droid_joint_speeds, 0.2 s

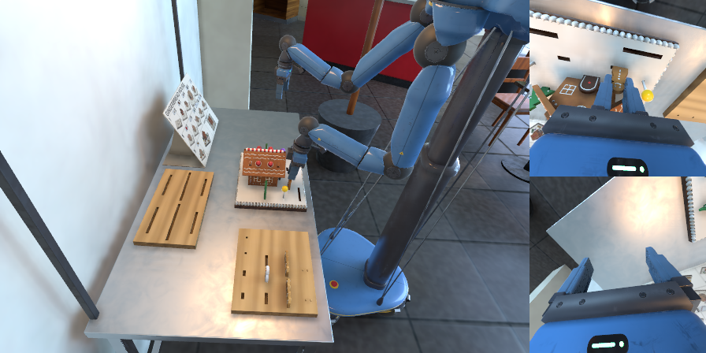R joints 4 28 88 0 -115 -4, 584 -255 239, 0 0 -100, 0 100 0, 94. L joints -12 -9 110 -4 -94 30, 399 166 103, 13 5 -99, -33 95 0, 23. Torso joints 840. Base. Camera 243 1095 872, 21 -73 -65, -94 -33 7

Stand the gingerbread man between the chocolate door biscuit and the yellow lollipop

[0.00, 0.01, -0.01, 0.00, 0.01, 0.00, 0.00, 0.01, 0.00, -0.08, 0.00, 0.07, 0.00, 1.00, 0.000, 0.000, 0.000, 0.00]
